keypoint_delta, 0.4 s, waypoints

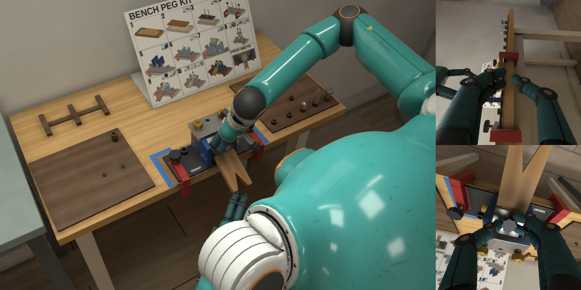R 42 839 741, -19 92 33, -67 12 -73, 16, tips 0 -17 145, 12 16 146, -12 15 146. L 88 941 622, 31 0 95, 0 100 1, 6, tips 0 12 145, 12 -11 147, -12 -11 147. Base. Camera 934, 2 75 66, 100 -3 0

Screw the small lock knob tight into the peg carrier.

R502502497494508475501490526t500513495i500490496m500490497 L499501500503502500503493499t500500500i500500500m500500500 B501500500
